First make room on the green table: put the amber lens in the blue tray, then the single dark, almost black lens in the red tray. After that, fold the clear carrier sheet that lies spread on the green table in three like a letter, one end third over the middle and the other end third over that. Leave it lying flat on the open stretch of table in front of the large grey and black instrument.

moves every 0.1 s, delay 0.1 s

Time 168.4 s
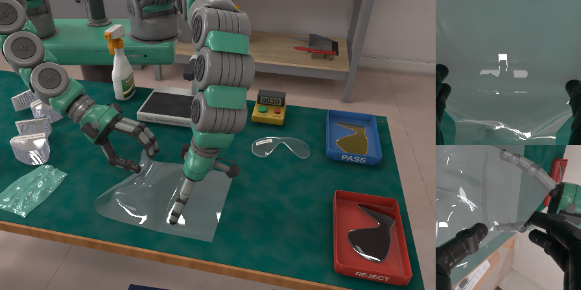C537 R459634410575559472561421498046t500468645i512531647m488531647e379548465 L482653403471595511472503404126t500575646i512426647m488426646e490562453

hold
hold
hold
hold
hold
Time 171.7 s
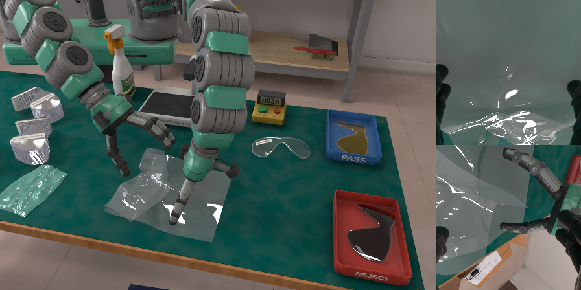C537 R460629410564572471573432493124t500424643i512565647m488565647e392540471 L482653403471595511472503404126t500576644i512426646m488426646e490562453

R482478502497488506500t500500502 Lt500500501
R485486503492481508500t500500501i500503500 Lt500499501
R486488502490477509500
R488491502489475510500 L500501500
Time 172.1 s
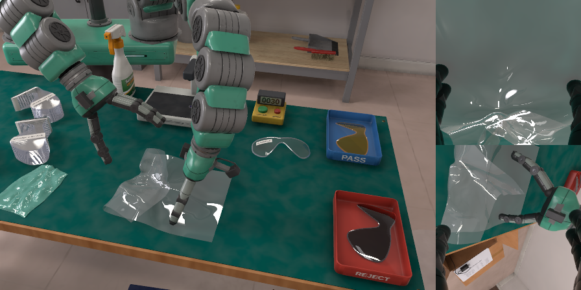C537 R453620411561576478579440512126t500425646i512574646m488574646e386532472 L482653403471595511472503404126t500576645i512426646m488426646e490562453

R491496501488474510500
R493499501488474510500
R493501501488474510500
R494501502488474510500
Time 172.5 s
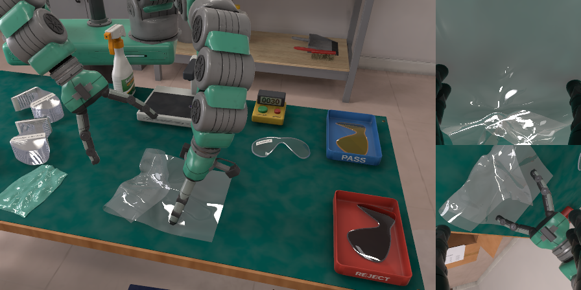C537 R449619412556581486575457550126t500425646i512574647m488574646e384530470 L482653403471595511472503404126t500576645i512426646m488426646e490562453

R494501501487475510500
R494502501488475510500 Lt500499501
R494502502488474510500
R494500500488476510500
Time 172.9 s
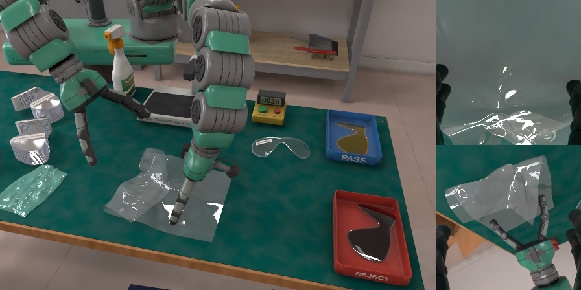C537 R446619412548587490555479581126t500425646i512574647m488574646e386531470 L482653403471595511472503404126t500575646i512426646m488426646e490562453

R495500501489478509500e502504503
R496500501493484506500 Lt500499500
R498501501497492503500
hold
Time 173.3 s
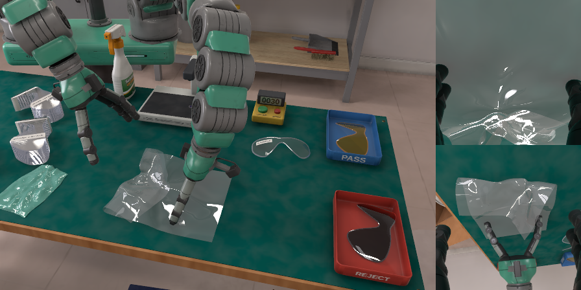C537 R444620413541591491531496595126t500425646i512574647m488574646e386532470 L482653403471595511472502404126t500575646i512426646m488426646e491561453

Lt500499500
hold
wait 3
R503501497500501501500t500506500i500494500m500493501
R506502494501503502500t500511500i500489500m500488501
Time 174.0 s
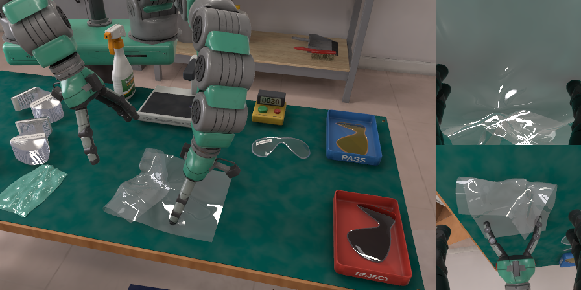C537 R444620413541591491531496595126t500425646i512574647m488574646e386532470 L482653403471595511472503404126t500576645i512426646m488426646e491562453

R508503492502504503500t500511499i500489499m500488500
R509504491502505504500t500509499i500490499m500490499
R510505491502505504500t500507499i500489499m500490499 Lt500498501
R510505490502505504500t500506500i500488500m500489500
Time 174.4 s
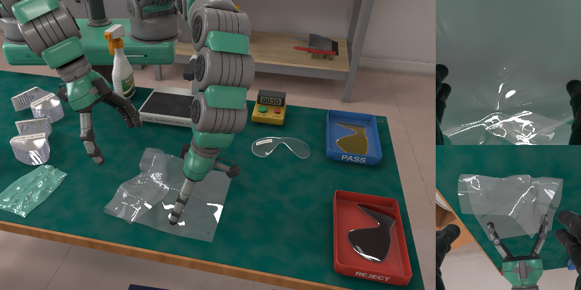C537 R447620410536593490536495593107t500437645i512561647m488561647e389536467 L482653403471595511472503404126t500575645i512426646m488426646e490562453

R510503490502505504500t500506500i500488500m500488500
R510505489501506504500t500507500i500494500m500494500
R510505489501506504500t500508500i500496500m500495500
R511507489502505503500t500508500i500498500
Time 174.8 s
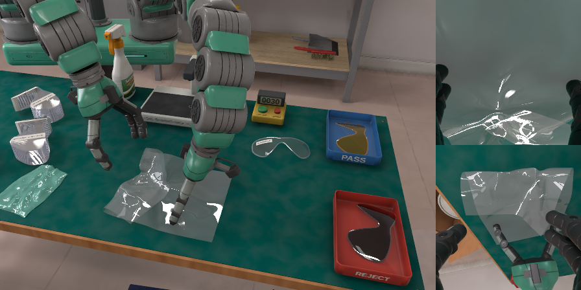C537 R451622405529595491544495590087t500445645i512548646m488548647e393544461 L482653403471595511472503404126t500575645i512426646m488426646e490561453

R509512490502505503500t500504501i500492500m500492500
R508521491501505503500t500498500i500499500m500499500
R506527496500503502500t500502500
R502532498500501501500
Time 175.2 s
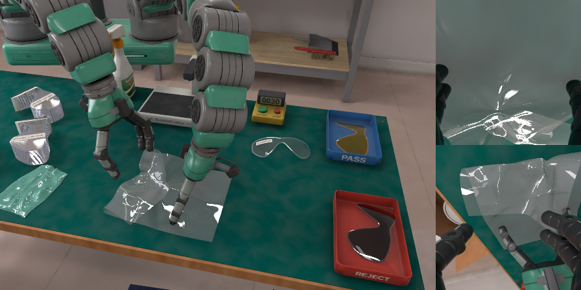C537 R455627401524597491551496586076t500450646i512543646m488543647e399558457 L482653403471595511472503404126t500575645i512426646m488426646e490561453

R501534501
R501533500
R500527500
R499520501
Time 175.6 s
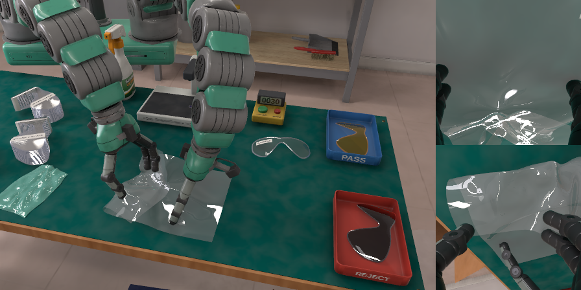C537 R456641401523597491551496586076t500453646i512546646m488546647e400566456 L482653403471595511472503404126t500575645i512426646m488426646e490562453

R500517502
R501517503
R501516502 Lt500498501
R500512500
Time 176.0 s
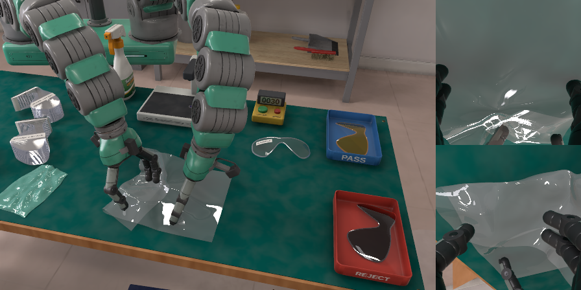C537 R456649402523597491551496586076t500453646i512546646m488546647e400569456 L482653403471595511472503404126t500575645i512426646m488426646e491562453

R500507499
hold
hold
R500500500
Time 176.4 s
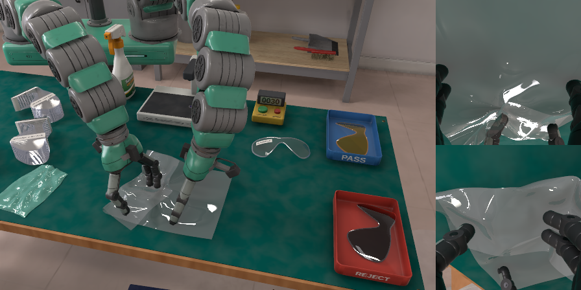C537 R456652402523597491551496586076t500453646i512546646m488546647e400571455 L482653403471595511472503404126t500575646i512426646m488426646e491561453

Rt500497500i500503501m500503500
R501501502t500490500i500510501m500509500
R502502504500499500500t500482499i500518500m500514500
R503502506t500475498i500525498m500517500
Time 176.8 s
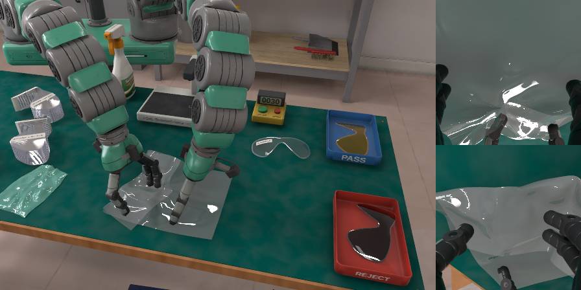C537 R456652402523597491551496586081t500450646i512548647m488548647e400571456 L482653403471595511472503404126t500575646i512426646m488426646e491561453

R503502506500499501500t500472495i500529496m500518500
R503501507499498501500t500485499i500531493m500515500
R503501508t500497501i500524492
R502501507i500513494m500504500
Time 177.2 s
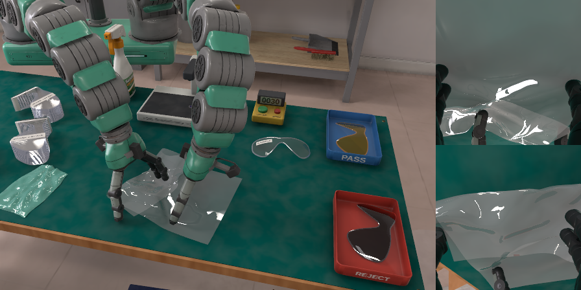C537 R457652404523597490550497587126t500421643i512576646m488570647e401569457 L482653403471595511472502404126t500574646i512426646m488426646e491561453

R503500506500499500500t500504502i500503498
R503499505i500498501 Lt500499500
R503499505500499500500t500503501i500498500
R503499504i500497500m500501499
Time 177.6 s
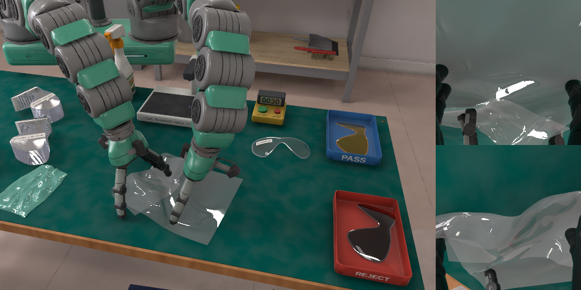C537 R458653407523597491549497587126t500423645i512584643m488574647e402567459 L482653403471595511472502404126t500574646i512426646m488426646e491561453

R501500503t500502501i500498499
hold
Ri500495499 Lt500500501
hold
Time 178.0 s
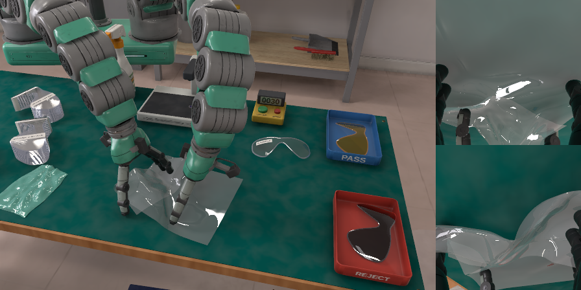C537 R459652408523597491548497588126t500425646i512579644m488574646e402567460 L482653403471595511472503404126t500575645i512426646m488426646e491562453

R500500500i500495501
Ri500498502m500500501
Lt500500499
Ri500500502
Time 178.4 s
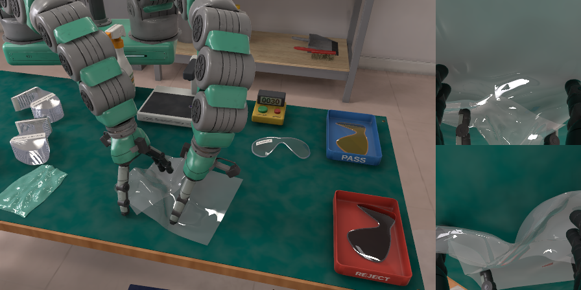C537 R459652408523597491548497588126t500426646i512574645m488575646e402567460 L482652403471595511472502404126t500574646i512426646m488426646e491561453

Rm500499500 L499500500
R500495499t500499500 L500495500
R500489497 L500489500
R499482496 L501482500500500500500t500501500
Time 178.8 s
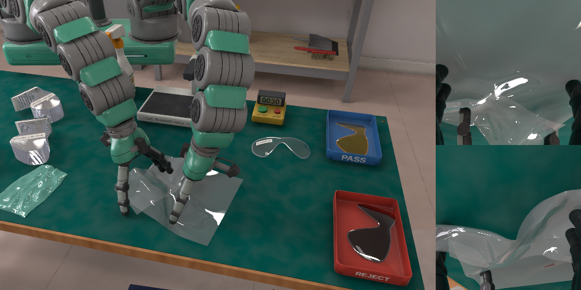C537 R459652408523597491548497588126t500426646i512574647m488574647e402566459 L482652404471595511472503404126t500574645i512426646m488426646e490561453

R497476496 L502476499
R495470498 L505473498
R494467500e497475504 L506474498
R494467502500499500500 L506478499
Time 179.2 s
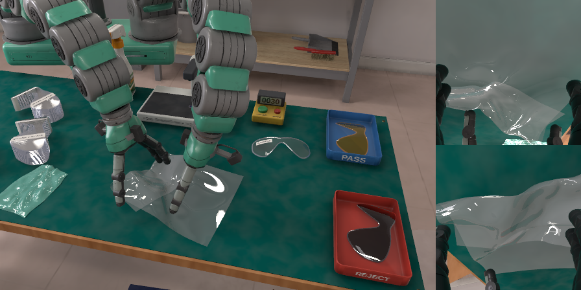C537 R458642407523597490548497588126t500425646i512574647m488574647e401561460 L483643403472595511472503404126t500575645i512426646m488426646e490555454

R495468502 L504484499
R496475502 L502492500
R497485502
R498493501
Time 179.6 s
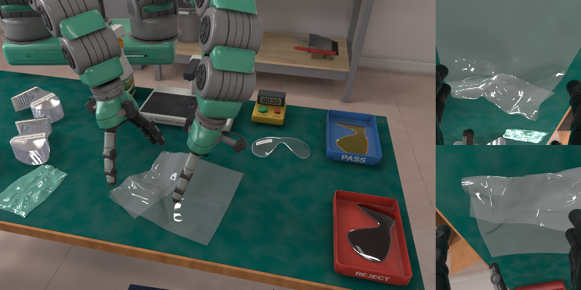C537 R455629407523597490548498588126t500425646i512574647m488574647e399551462 L485635403471595511472503404126t500576645i512426646m488426646e491553454

hold
hold
hold
R499502500500502501500t500506500i500494500m500494500 L500501498499504500500t500494500i500506500m500506500
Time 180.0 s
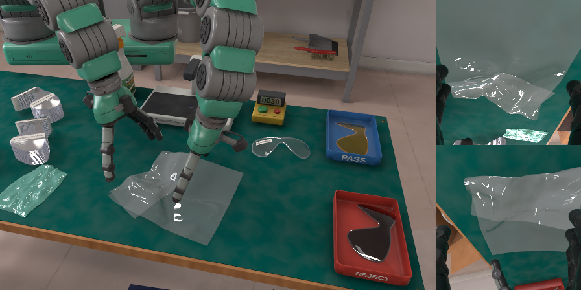C537 R455627408523597491547497588126t500425646i512574647m488574647e399550462 L485635403471595511472503404126t500576645i512426646m488426646e492553454

R498505500501503501500t500511500i500489500m500489500 L500502496498509499500t500488500i500512500m500512500
R497507500501504501500t500511500i500489500m500488500 L499503493496516498500t500488500i500512500m500512500
R496508500501505501500t500509499i500490499m500489499 L498504491494522498500t500490500i500511500m500511500e491509493
R495508501502506501500t500507499i500490499m500489499 L497506490493525498500t500493500i500511500m500511500e488508492
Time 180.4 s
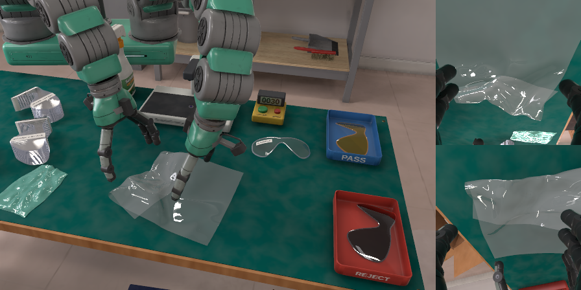C537 R454629407521597491551497586112t500435646i512564647m488564647e399550462 L485636401474596512460501408111t500565646i512437647m488437647e491556453

R494508500502506502500t500506500i500489500m500489500 L498506489493526497500t500494500i500511500m500511500e486506492
R495509500502506502500t500506500i500488500m500488500 L498506489493527497500t500495500i500504500m500504500e487507494
R495509500501506502500t500507500i500488500m500487500 L498507489493527497500t500494500i500504500m500504500e487505495
R495509500501506502500t500508500i500488500m500488500 L498507490493527497500t500501500e487502496
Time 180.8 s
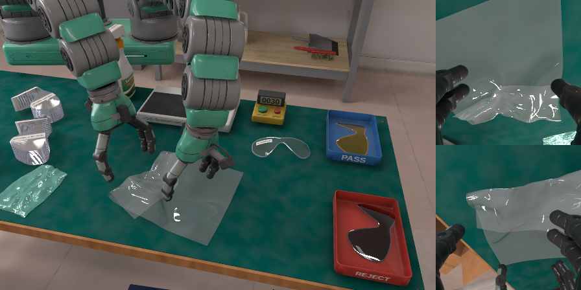C537 R452633407518598491558496581092t500442646i512551647m488551647e400551461 L484638397482598511429495430092t500557646i512448647m488448647e486559450

R495508500501505501500t500508500i500488500m500488500 L497506490493527497500t500491501i500512500m500512500
R496509500502505501500t500508499i500489500m500495500 L498505490493526497500t500499500i500501500m500501500
R496509500502506502500t500509500i500495500m500495500 L499506490493526497500t500494500i500503500m500503500
R496509500501506502500t500509500i500496500m500496500 L499506490493527497500t500500499i500495500m500496500
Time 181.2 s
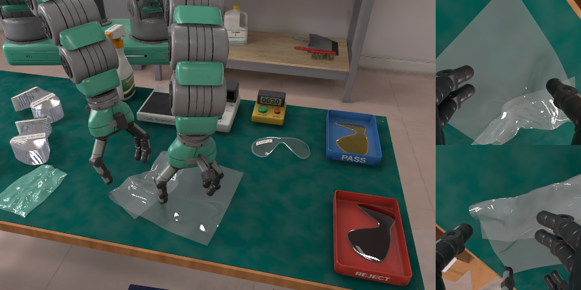C537 R450636407516598492564496576069t500452646i512537647m488537646e400553461 L484641392490599507407493463079t500551647i512455647m488455647e482561449

R495508500501505501500t500510500 L499506489493527497500
R495506500501504501500t500502500i500497500 L498505489493526497500
R497505500501504501500t500512498i500489498m500489498 L499505490493526497500e501506505
R499503500t500504500i500499500m500499500 L499505491493526498500
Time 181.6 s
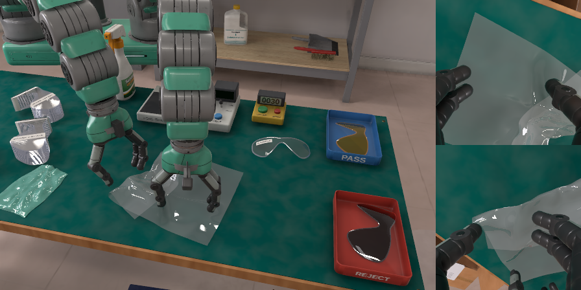C537 R448640407513599492570496571055t500462646i512534647m488534647e401554461 L483644388496600500400496502083t500551646i512451647m488451647e480564449

Rt500508499i500496499m500495499 L499506490493525498500
Rt500499501i500505501m500505501 L499504492494519498500
L499504495496512499500
Rm500504501 L500510498
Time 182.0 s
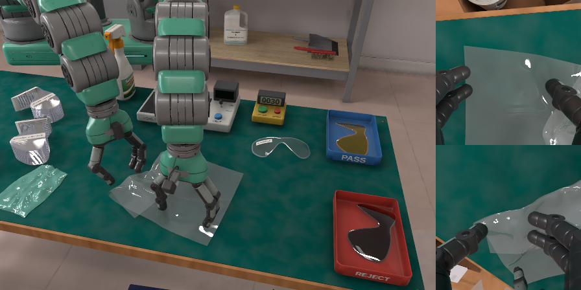C537 R448640407513599493572496570044t500468645i512530646m488529646e401555461 L483646384498600493407501536083t500551646i512450647m488451647e481566451

L500517499500502500500
L499518500
L500514500
L500507500
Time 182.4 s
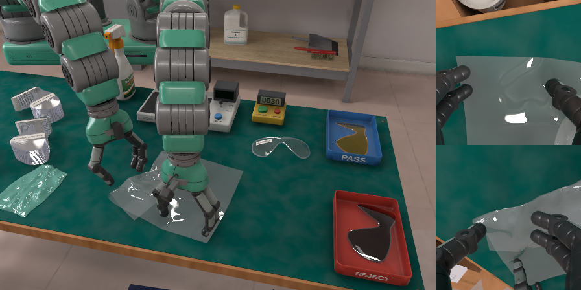C537 R448640407513599493572496570050t500466646i512533647m488533647e401555461 L483651383498600492409502541083t500551646i512450647m488451647e481570451

hold
Lm500499500
hold
hold
